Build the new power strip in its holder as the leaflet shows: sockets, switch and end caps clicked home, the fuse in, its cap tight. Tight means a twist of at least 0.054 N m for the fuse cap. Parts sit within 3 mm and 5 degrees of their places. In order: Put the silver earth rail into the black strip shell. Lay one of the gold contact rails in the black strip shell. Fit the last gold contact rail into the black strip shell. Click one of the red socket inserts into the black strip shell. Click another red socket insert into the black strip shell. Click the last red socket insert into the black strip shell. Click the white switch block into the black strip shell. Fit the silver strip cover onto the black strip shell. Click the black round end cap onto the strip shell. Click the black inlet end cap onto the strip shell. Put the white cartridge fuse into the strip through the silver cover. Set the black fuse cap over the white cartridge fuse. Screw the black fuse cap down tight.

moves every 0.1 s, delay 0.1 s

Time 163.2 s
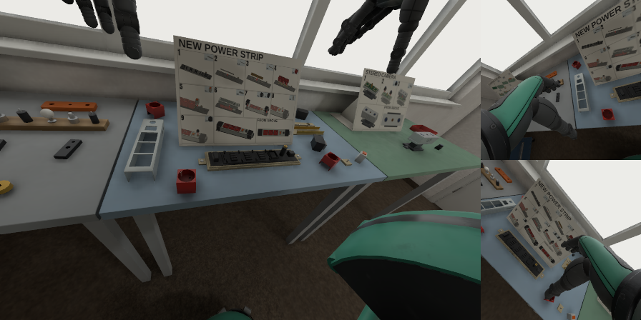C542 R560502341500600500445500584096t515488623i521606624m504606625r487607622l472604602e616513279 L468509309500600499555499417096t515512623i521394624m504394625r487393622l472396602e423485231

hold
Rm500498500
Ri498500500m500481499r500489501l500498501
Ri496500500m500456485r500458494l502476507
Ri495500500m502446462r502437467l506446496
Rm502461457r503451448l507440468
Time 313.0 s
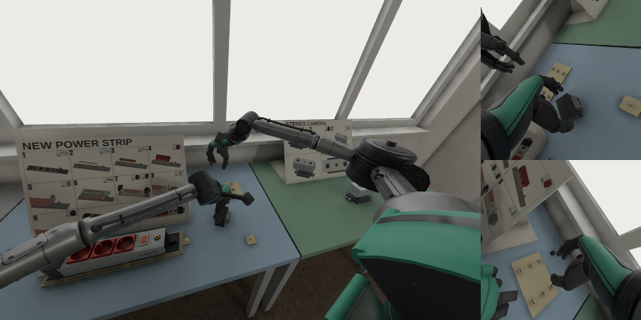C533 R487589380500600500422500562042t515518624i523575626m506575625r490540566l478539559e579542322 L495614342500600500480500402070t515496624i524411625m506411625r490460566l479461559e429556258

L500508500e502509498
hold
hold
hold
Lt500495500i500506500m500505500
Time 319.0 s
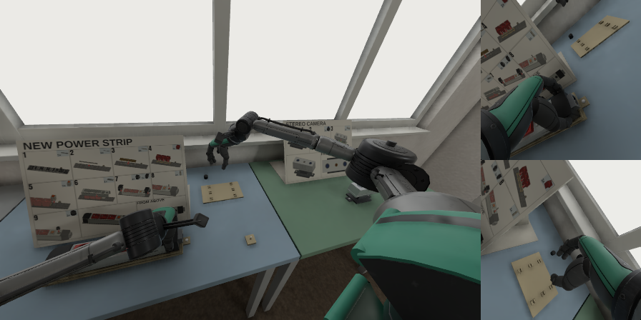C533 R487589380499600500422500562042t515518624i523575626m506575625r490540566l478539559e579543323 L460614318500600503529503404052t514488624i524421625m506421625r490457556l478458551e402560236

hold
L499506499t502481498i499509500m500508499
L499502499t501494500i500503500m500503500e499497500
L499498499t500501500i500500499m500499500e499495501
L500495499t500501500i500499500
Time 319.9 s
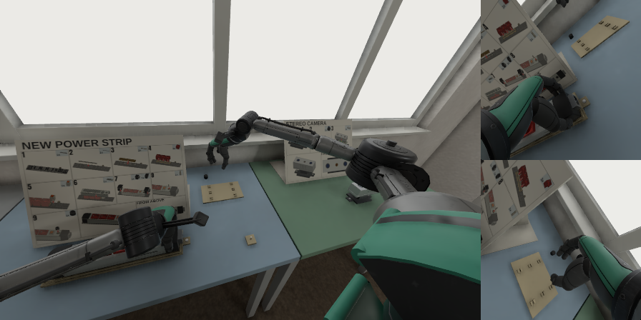C533 R487589380499600500422500562042t515518624i523575626m506575625r490540566l478539559e579542322 L460612317500600502529502404059t515491624i524417625m506417625r490457556l478458551e401558236

L500472501r500501504l500501504
L500475500r500502507l501502505
L500485499
L500494500r500501505
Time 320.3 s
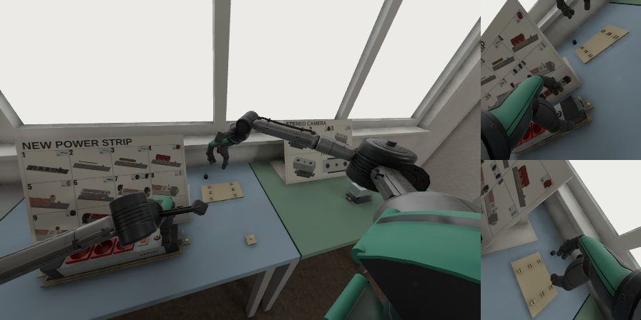C533 R487589380499600500422500562042t515518624i523575626m506575625r490540566l478539559e579542322 L460603317500600502529502404070t515496624i524411625m506411625r490459561l478459555e401555236

Lr500500502l500500502
Lr500500502
Lr500500501
Li499499501m500501500
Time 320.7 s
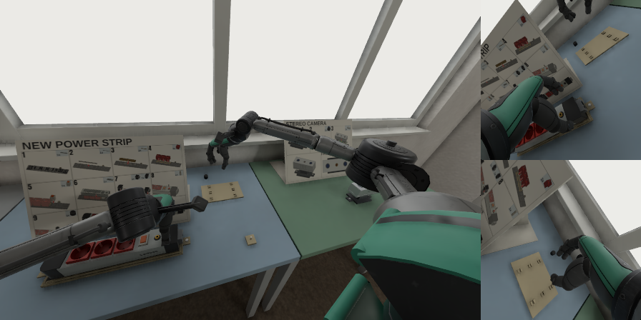C533 R487589380500600500422500562042t515518624i523575626m506575625r490540566l478539559e579542322 L460601317500600502529502404070t514496624i524411625m506411625r490460566l478460559e401554236

Lt500504500i497495501m499511498
Lt501510500i495489500m499534482
Lt500514499i493487498m500540463l501501501
Lt500512499i494490498m501530459
Lm501511473
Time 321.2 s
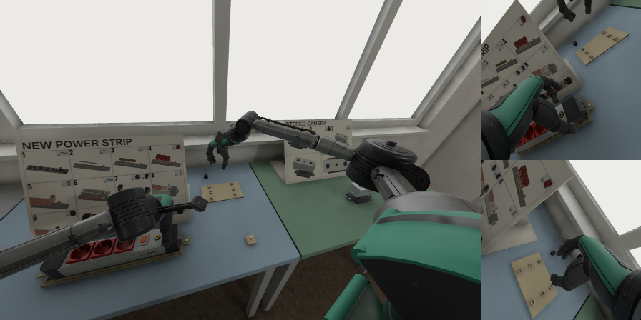C533 R487589380500600500422500562042t515518624i523575626m506575625r490540566l478539559e579542322 L460601317500600502529502404069t515506624i519400625m505445605r490460566l478460559e401554236

Lm501503488
Lm500501494
Lm500500496
hold
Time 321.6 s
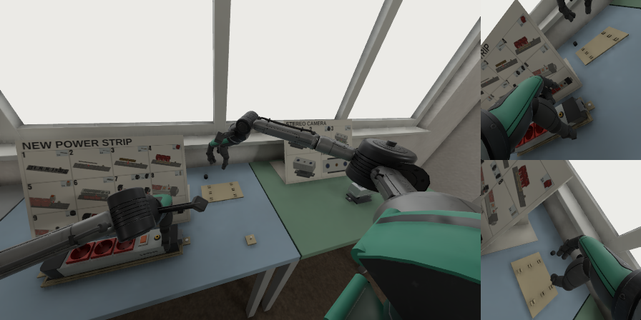C533 R487589380500600500422500562042t515518624i523575626m506575625r490540566l478539559e579542322 L460601317500600502529502404072t515512623i515394624m506457577r490460566l479461560e401554236

hold
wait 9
L518498501500504500500t500489502i500504501e507497509
L536496503500508500500t500484502i500509502e515497519
L551499505501512500500t500484501i500512501e523500525
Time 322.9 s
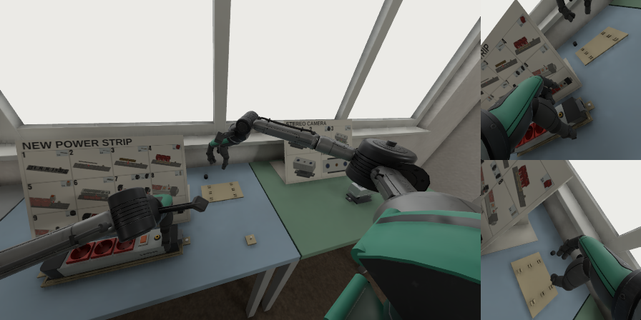C533 R487589380500600500422500562042t515518624i523575626m506575625r490540566l478539559e579542322 L462601318500600502528502404069t515510623i515396624m506456575r490460566l479461560e402554238

L555504506501513500500t500488500i500513500e527504526
L557507506501513500500t500488500i500511500e531505525
L556509505501513500500t500486500i500512500e533506524
L556511505501513500500t500486500i500512500e534506522
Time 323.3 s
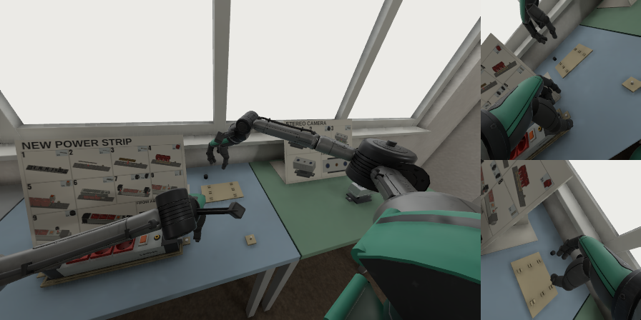C533 R487589380500600500422500562042t515518624i523575626m506575625r490540566l478539559e579542322 L483602320500600502511502401041t515491624i515412625m506456575r490460566l479461560e412555248

L556513506501513500500t500490500i500511500e536509519
L555514506502513500500t500492500i500512500e538519514
L553515505502513500500t500492500i500512500e538522509
L544517504502511500500t501500500i500504500e533526504
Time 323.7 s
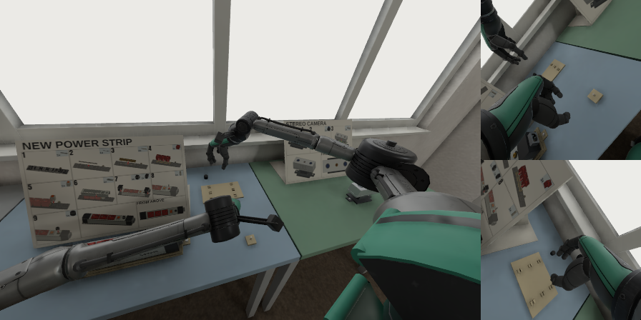C533 R487589380499600500422500562042t515518624i523575626m506575625r490540566l478539559e579542322 L506607322500600503492503400020t515476625i515427626m506457575r490460566l479461560e427559256

L532517503501509500500t501493498i501507498m500500499r500500499l500500499e526521500
L517512501t500499500i500503500r500500499l500499500
L505504501t500497500i500503500r500499500l500500501
L500501500501500499500t499498501i499502501r500500501l500500501
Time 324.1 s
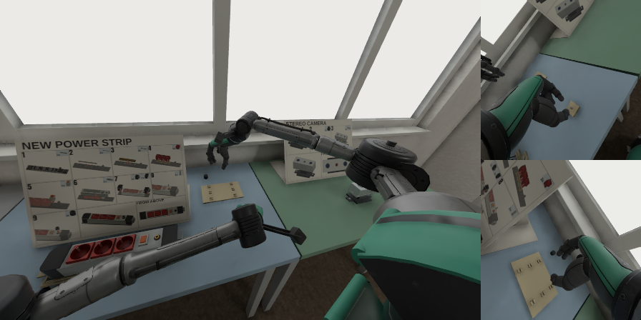C533 R487589380499600500422500562042t515518624i523575626m506575625r490540566l478539559e579542322 L520613324500600504480504402010t515471624i516436625m506457574r490460566l479461559e438567257

Lt500492498i500507498r500500499l500500499
Lt500499500i500501500m500500501r500501500l500500499
L500503500
L500510500r500500501l500500501
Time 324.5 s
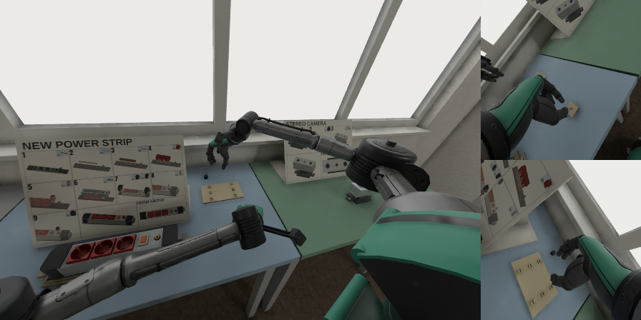C533 R487589380500600500422500562042t515518624i523575626m506575625r490540566l478539559e579542322 L520614324501600505480505402003t515466623i516440624m506457574r490460566l479461559e438567257

L499515500e502514494
L499514500e503517492
L500510500e503513494
L500504500
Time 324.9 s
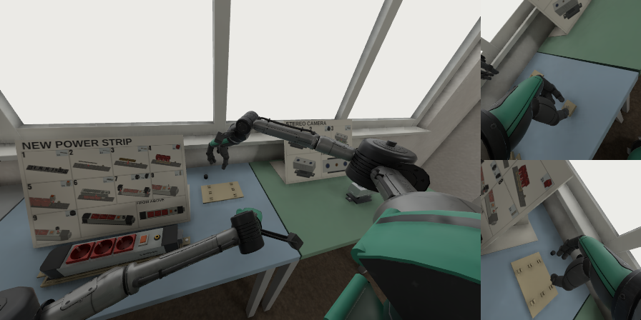C533 R487589380500600500422500562042t515518624i523575626m506575625r490540566l478539559e579542322 L520619324501600505480505402007t515469624i516438625m506457575r490460567l478461560e439571255

hold
hold
L500501499
L501501499
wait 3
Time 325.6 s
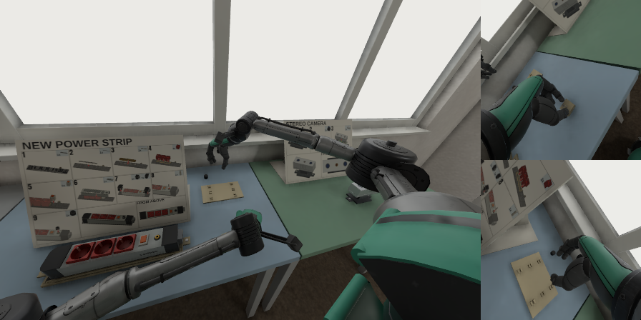C533 R487589380500600500422500562042t515518624i523575626m506575625r490540566l478539559e579542322 L520620324501600505480505402006t514468624i516438625m506457575r490460567l478461560e439572254

L500500499
L501499499
hold
hold
L500499500
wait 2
Lt500495500i500505500
hold
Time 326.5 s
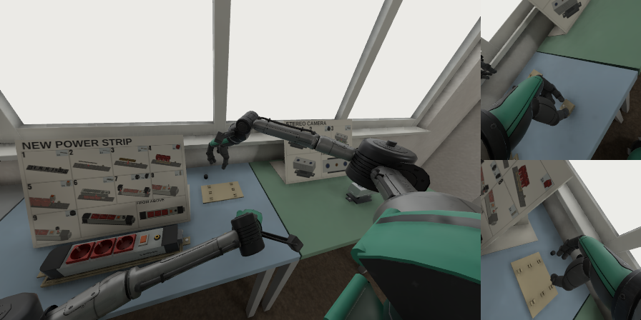C533 R487589380500600500422500562042t515518624i523575626m506575625r490540566l478539559e579542322 L520619324501600505480505402006t515469624i516438625m506457575r490460567l478461560e439572254

Lt500495500i500505500
Lt500496500i501505500
Lt500496500i501505500
Lt500496500i501506500
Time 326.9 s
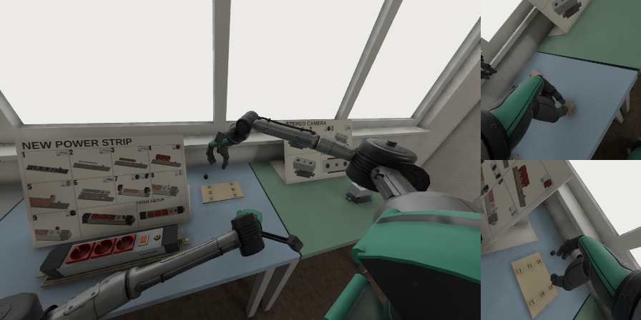C533 R487589380500600500422500562042t515518624i523575626m506575625r490540566l478539559e579542322 L520619324501600505480505402000t515463624i516444626m506457575r490460567l478461560e439572254

Lt500498499i500504499m500500499r500500499l501500499
Lt501493497i501507497m500500497r500500497l501500498
Ll501500497
Lt501491497i501508497m500500497r500500497
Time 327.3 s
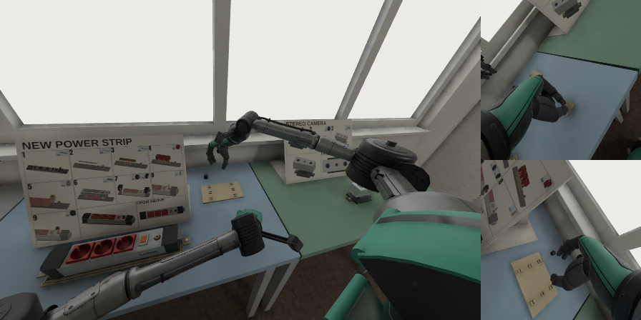C533 R487589380500600500422500562042t515518624i523575626m506575625r490540566l478539559e579542322 L520619324501600505480505402000t515462624i516446626m506457573r490460565l479461558e439572254

Lm500500497r500500497l500500497
Lm500500497r500500497
Lm500500497r500500497l500500498
L499498500t501492498m500500497r500499497l500499498
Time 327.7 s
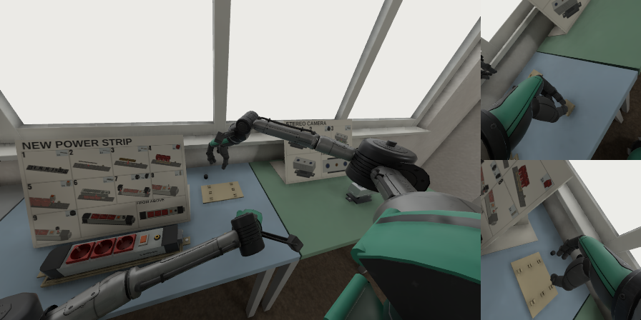C533 R487589380500600500422500562042t515518624i523575626m506575625r490540566l478539559e579542322 L520619324501600505480505402000t515462624i516446626m506456569r490460561l479461555e439572254

L493487499499498500500
L484475499497496500500m500500497l500499498
L471472498495493501500m500499498r499499499
L459477497494491501500e473482499
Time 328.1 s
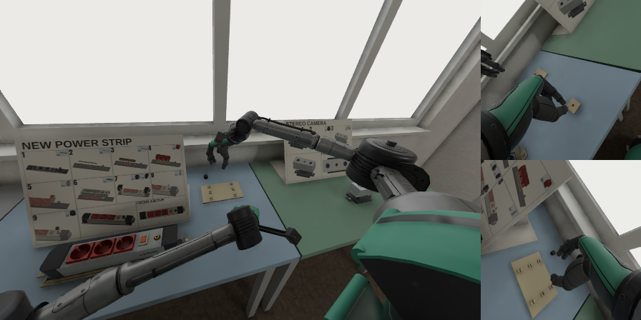C533 R487589380499600500422500562042t515518624i523575626m506575625r490540566l478539559e579542322 L516613323501600502483502401000t515462624i516446626m506456565r490459559l478459553e437571255

L452482495493490501500e467478497
L450484496493490501500r500499499e468481494
L450486495492490500500e471489490
L450488495492490500500e473492487
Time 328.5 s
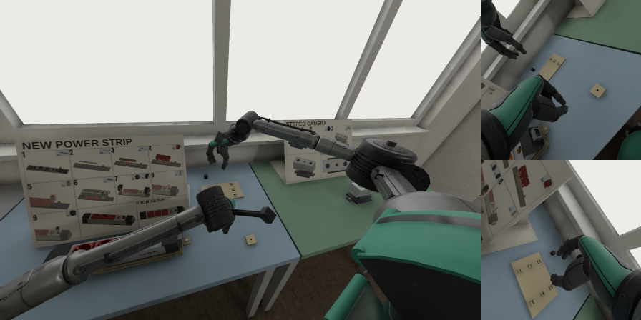C533 R487589380499600500422500562042t515518624i523575626m506575625r490540566l478539559e579542322 L497606321500600494497494400000t515462624i516446626m506455565r490458558l478459552e425564253

L448490495492490500500
L448491495493490500500
L448493495493490500500
L449495496493490500500
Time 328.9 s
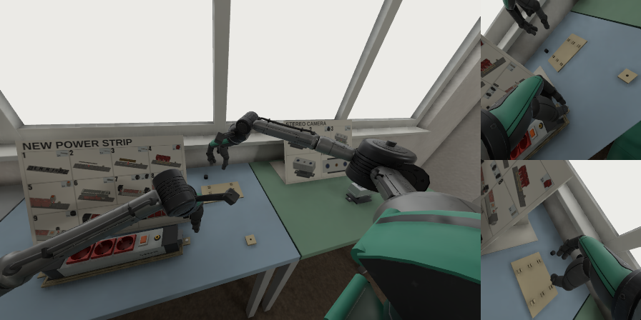C533 R487589380500600500422500562042t515518624i523575626m506575625r490540566l478539559e579542322 L474602318503598483513482402000t515462624i516446626m506455565r490458557l478459552e412562245

L449498496493490500500
L451501495493491499500
L460507495494492499500
L471511497495494499500
